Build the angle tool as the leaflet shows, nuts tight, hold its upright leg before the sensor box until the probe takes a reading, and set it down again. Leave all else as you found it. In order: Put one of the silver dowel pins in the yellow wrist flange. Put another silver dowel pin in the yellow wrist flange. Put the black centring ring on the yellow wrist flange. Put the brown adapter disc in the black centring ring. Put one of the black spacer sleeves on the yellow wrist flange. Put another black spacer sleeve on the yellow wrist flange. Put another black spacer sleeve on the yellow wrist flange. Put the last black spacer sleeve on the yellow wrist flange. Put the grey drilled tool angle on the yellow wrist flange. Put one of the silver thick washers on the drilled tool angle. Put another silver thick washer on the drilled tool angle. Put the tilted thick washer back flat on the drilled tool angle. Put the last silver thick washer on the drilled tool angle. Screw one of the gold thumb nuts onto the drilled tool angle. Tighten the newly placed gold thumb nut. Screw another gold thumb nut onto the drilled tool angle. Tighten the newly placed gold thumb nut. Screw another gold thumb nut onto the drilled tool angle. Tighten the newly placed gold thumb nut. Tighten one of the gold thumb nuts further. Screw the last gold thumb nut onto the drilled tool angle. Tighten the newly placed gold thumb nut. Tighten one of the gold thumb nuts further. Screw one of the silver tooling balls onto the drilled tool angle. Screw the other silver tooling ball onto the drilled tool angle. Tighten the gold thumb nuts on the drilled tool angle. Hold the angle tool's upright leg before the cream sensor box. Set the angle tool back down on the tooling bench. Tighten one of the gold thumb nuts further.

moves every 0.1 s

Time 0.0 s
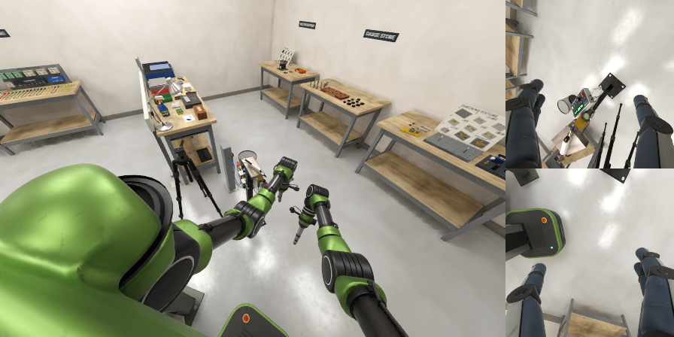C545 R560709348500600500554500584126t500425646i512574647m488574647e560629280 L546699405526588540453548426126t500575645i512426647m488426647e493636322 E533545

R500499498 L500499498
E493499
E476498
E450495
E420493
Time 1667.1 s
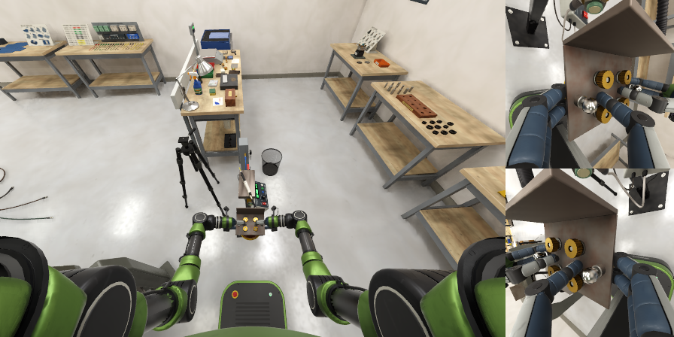C552 R508735332438578512579561508024t500481646i512525649m488520647e554658251 L483734332561578518579439495024t500518645i512474649m488480647e443658247 E500552

Rm500494499 Lm500507499 B457500501
Rm500494499 Lm500507499 B447500501
Lm500507499 B438500501
Rm500497500 Li500509497m500503499 B434500501
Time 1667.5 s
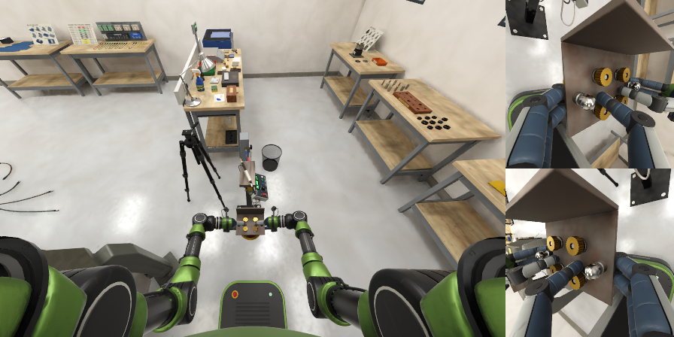C551 R507734333438577513578562507023t500482645i512524649m488520647e554658255 L483733333561577518579439495023t500519645i512476649m488481647e443658251 E500552

Ri500491497m500497499 Li500509498m500503499 B432500501
Lm500502499 B434500501
B438500501
Rm500497499 Li500509497 B445500501
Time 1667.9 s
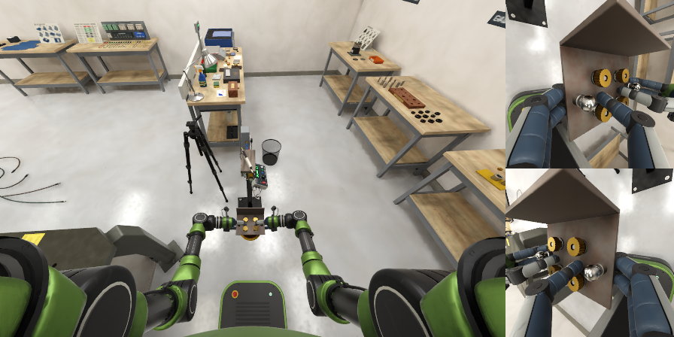C551 R507734334438577513578562507023t500482645i512524648m488520647e554658257 L483734334561577518579439495023t500518645i512476649m488480647e443658253 E500552

Ri500492498 B454500501
L499496501 B464500501
Rm500497500 Li500509498m500503500 B477500500
Ri500492498
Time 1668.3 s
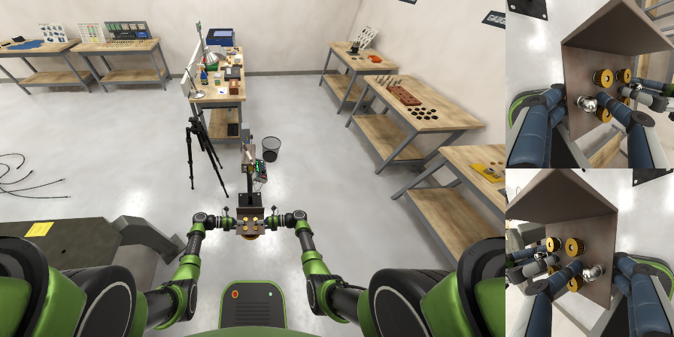C551 R508734336438577513579561508024t500481646i512525648m488519646e554658257 L483733335561577518579439494024t500518645i512474649m488481647e443658253 E500552

Lm500504500 B500498496
Rm500496500 B505495490
Lm500505500 B507491482
R504493498 B509488475
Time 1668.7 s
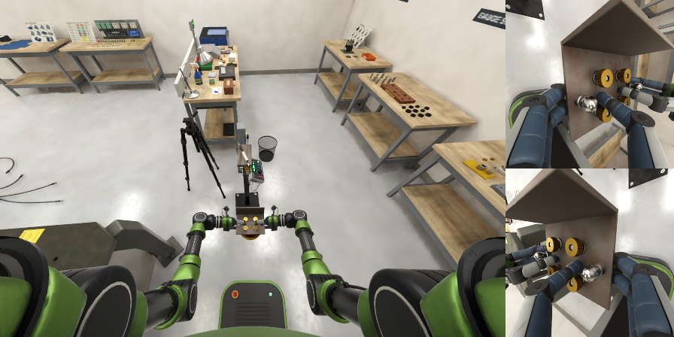C551 R508735334438578512579561507024t500481646i512526648m488519646e555658253 L484734334561577518579439495024t500518645i512474649m488481647e443658248 E500552

Rm500495500 Lm500505499 B511484468
Lm500506499 B513481461
R501498498m500495500 B515478454
B517475448
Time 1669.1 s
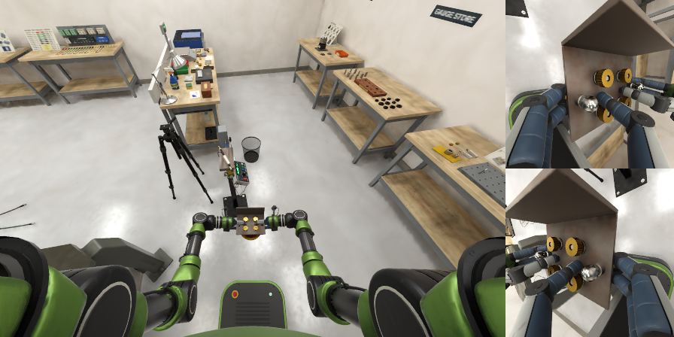C551 R508734335438578513579561508024t500481646i512526648m488519647e553658254 L483734334561577518579439495023t500518645i512474649m488482647e442658248 E500552

R500499500m500494500 B519472442
Lm500506499 B521469437
B523466432
B524464427
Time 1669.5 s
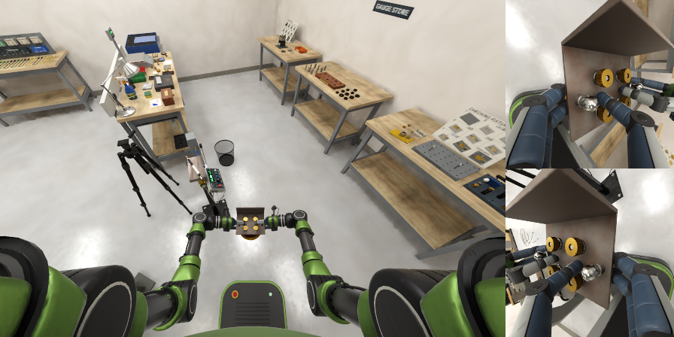C551 R508734334438578512579561507023t500481646i512525648m488518647e553658253 L483734334561577518579439495023t500518645i512474649m488481647e442658246 E500552

Rm500494499 Lm500507498 B524462423
B525460419
B527458416
Rm500494499 Lm500508498 B528457413
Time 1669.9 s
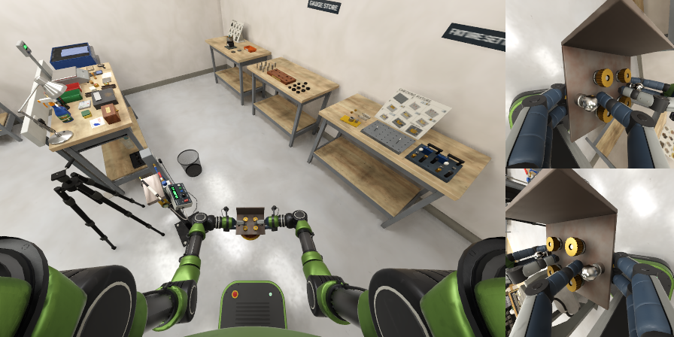C551 R508734334438578513579561507023t500481646i512525648m488518647e552658253 L483734334561577518579439495023t500518645i512474649m488482647e441658245 E500552

Rm500493499 B528456412
B528455411
B528455410
B528455410
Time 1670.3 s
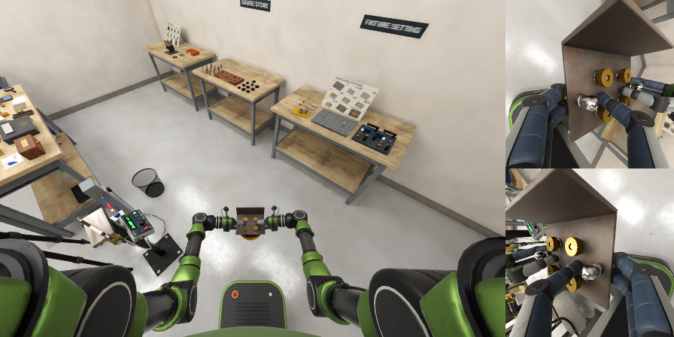C551 R508734333438578513579561507023t500481646i512525648m488518647e552658252 L483734333561577518579439495023t500518645i512474649m488482647e440658244 E500552

B528456410
Lm500509497 B528456411
Rm500493498 B528457413
Lm500507498 B527458416
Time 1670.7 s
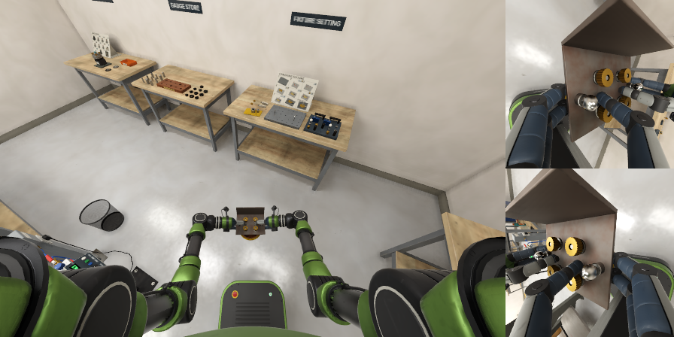C551 R508734334438578513579561507023t500482646i512525648m488518647e552658252 L483734333561577518579439495023t500518645i512474649m488482647e440658245 E500552

Rm500492498 Lm500502500 B526460419
Lm500501500 B525462422
B524464426
B522466431
